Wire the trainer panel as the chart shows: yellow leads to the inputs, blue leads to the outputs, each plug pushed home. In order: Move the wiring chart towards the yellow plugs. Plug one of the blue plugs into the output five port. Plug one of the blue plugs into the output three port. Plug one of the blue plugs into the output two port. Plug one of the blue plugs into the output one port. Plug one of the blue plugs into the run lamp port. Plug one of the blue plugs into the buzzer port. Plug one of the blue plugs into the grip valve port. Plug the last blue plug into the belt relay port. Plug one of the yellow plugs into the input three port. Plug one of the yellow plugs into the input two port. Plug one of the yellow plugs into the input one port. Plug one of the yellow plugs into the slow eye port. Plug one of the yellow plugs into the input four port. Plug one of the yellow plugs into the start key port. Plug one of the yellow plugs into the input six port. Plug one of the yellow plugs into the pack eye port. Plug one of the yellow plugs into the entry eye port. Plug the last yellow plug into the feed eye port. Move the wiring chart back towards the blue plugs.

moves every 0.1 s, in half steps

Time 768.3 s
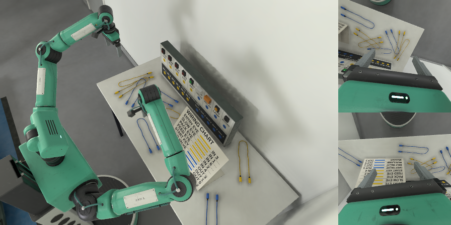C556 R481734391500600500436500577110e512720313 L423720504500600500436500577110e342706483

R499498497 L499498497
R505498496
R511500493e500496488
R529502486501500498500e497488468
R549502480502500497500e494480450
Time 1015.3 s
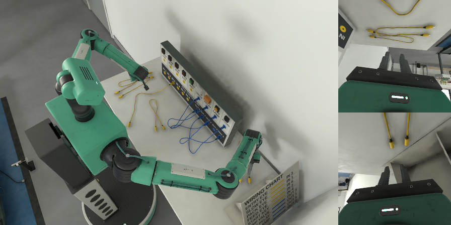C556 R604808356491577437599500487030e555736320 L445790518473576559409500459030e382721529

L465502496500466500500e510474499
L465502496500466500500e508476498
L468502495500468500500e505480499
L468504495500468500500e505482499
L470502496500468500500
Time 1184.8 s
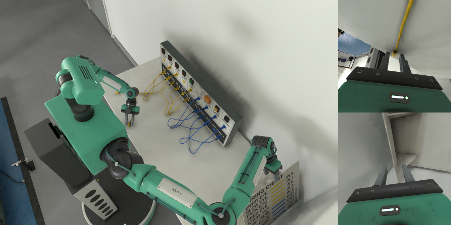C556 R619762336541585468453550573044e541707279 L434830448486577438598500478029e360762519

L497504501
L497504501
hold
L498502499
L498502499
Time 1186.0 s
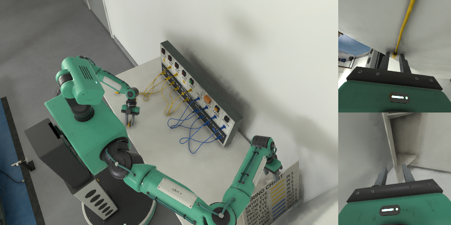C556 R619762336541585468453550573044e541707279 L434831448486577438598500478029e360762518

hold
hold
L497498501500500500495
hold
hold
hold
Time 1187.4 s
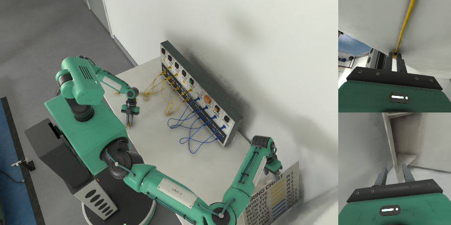C556 R619762336541585468453550573044e541707279 L434830448486577437598500478013e360762518

L497472501
L497460501500498500500
L498448508500494500500
L500442516500490500500
L501442526500484500500
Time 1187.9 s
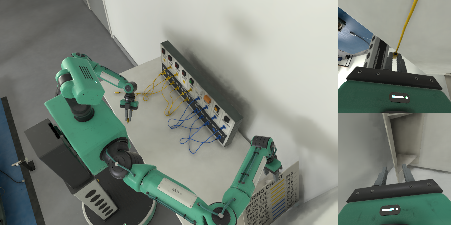C556 R619762336541585468453550573044e541707279 L435818451490577437599500484013e357757520

L502444536498478499500
L504448546498472499500
L502452552500470500500
L501454554500468500500
L503454555498468499500
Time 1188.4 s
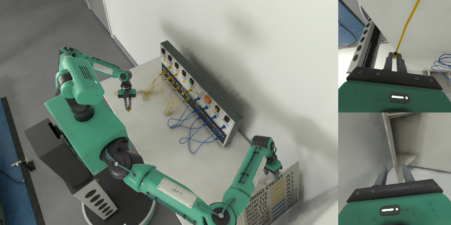C556 R619762336541585468453550573044e541707279 L435805463507577436599500510013e344746520

L503454555498468499500
L503452555500468500500
L504454553500468500500
L505458551500468500500
L507464552500468500500
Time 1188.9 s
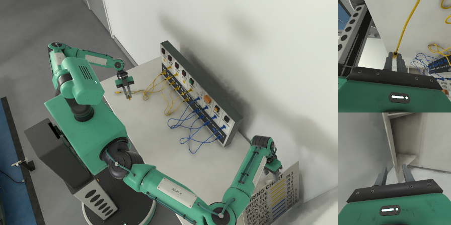C556 R619762336541585468453550573044e541707279 L437793478525577441592500539013e333736518

L509470549500468500500
L511476548501468498500
L510482547501468498500
L511486545500468500500
L512488544500468500500
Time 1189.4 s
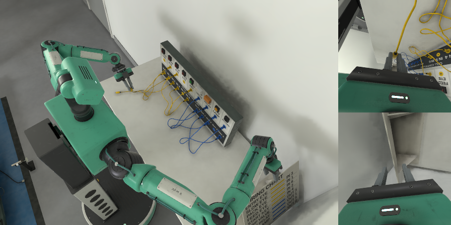C556 R619762336541585468453550573044e541707279 L440788491541577451577500564013e326730515

L513488545500468500500
L513488545500468500500
L513488545501468498500
L512488544501468498500
L511488545500468500500
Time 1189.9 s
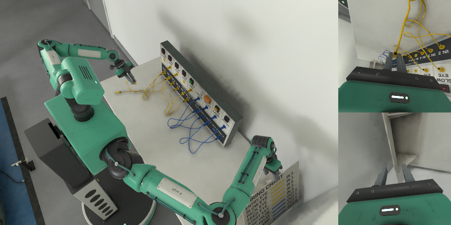C556 R619762336541585468453550573044e541707279 L444785503554576465555500584013e323727513

L511488545500468500500
L512488544500468500500
L511488545501468498500
L511488545501466498500
L511488545500466500500
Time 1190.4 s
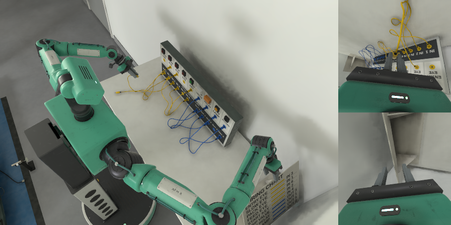C556 R619762336541585468453550573044e541707279 L448782515562576483527500596013e322726513

L513488545500468500500
L516488544500468500500
L521492540500468500500
L525494537502468501500
L528494535503468499500e529512517
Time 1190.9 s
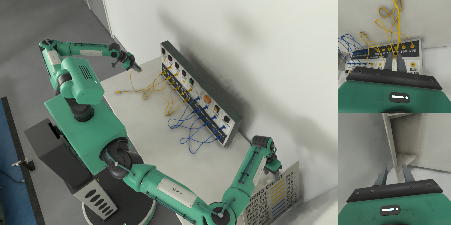C556 R619762336541585468453550573044e541707279 L453781526564577501498500600013e325728515

L531494534501468498500
L534496533500468500500
L533498531500468500500
L533498531500468500500
L532496532500468500500
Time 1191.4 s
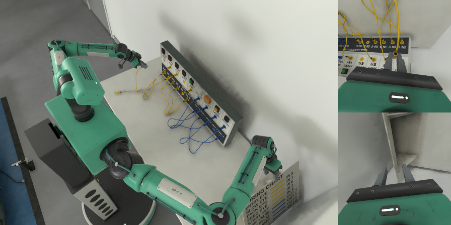C556 R619762336541585468453550573044e541708279 L462780534562576518472500596013e335732519

L534498533500468500500
L534502533502470501500
L538506531502474501500
L540510530501480498500
L544516532501486498500
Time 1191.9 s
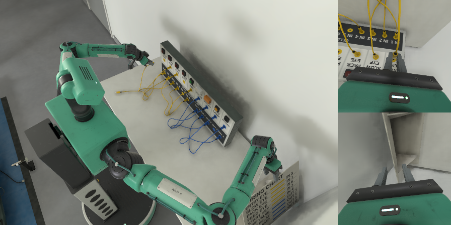C556 R619762336541585468453550573044e541708279 L473782544555576534448500586013e348739523

L544520532
L541518528500498500500
L534514522
L524506514
L514502508
